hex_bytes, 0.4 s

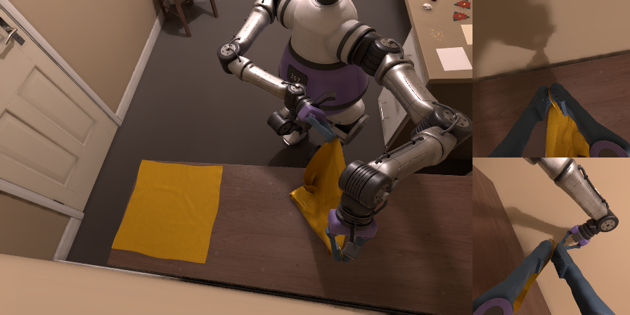R 170 666 406, 39 -11 -91, -66 -73 -19, 1. L 136 659 85, -13 87 -48, -99 -10 9, 1. Camera 1688, -15 87 48, 99 17 0

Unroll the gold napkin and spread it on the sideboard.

A81A4494897E7E1B4DFFFA387AE5577F997189EFFF
